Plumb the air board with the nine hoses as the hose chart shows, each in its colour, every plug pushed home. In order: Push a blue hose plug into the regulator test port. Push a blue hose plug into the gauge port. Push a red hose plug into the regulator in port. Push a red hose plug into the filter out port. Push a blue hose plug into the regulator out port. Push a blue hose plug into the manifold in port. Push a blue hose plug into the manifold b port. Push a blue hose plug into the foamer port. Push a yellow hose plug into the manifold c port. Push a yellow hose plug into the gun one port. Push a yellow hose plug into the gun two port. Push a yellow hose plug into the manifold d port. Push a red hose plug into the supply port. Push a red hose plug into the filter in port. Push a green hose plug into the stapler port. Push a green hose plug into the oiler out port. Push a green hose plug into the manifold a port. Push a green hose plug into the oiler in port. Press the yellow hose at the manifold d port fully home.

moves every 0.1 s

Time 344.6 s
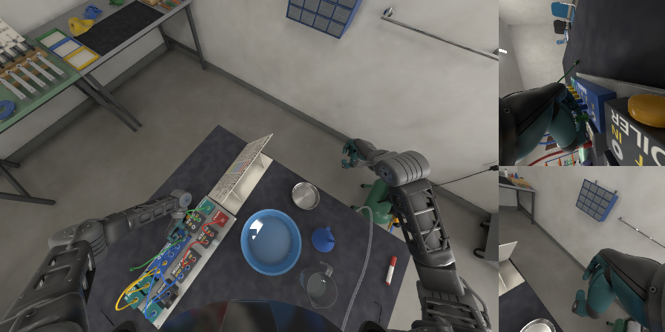C568 R587640315484599504524500597012t517528607i517566607m507544574r490541566e619623208 L419718239544553428585500552002t517465606i518443608m507454562r489456556e388620242 E500569

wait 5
L500502502
L500504502
L500507502
L500509502
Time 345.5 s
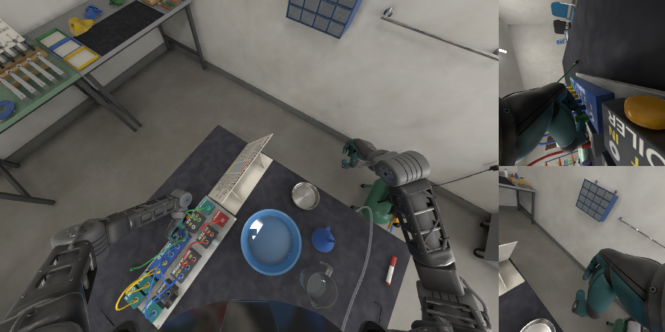C568 R587640315484599504524500597012t517528607i517566607m507544574r490541566e619623208 L419719239544553428585500552002t517465606i518443608m507454562r489456556e389621242 E500569

L500509501
L500509500
hold
L500505500
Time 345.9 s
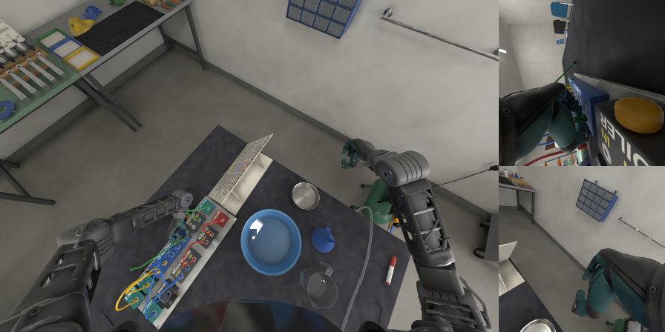C568 R587640315484599504524500597012t517528607i517566607m507544574r490541566e619623208 L420721239544553428585500552002t516465606i518442608m507454562r489456556e391622243 E500569

hold
hold
L500500501
L500498501
L500498502
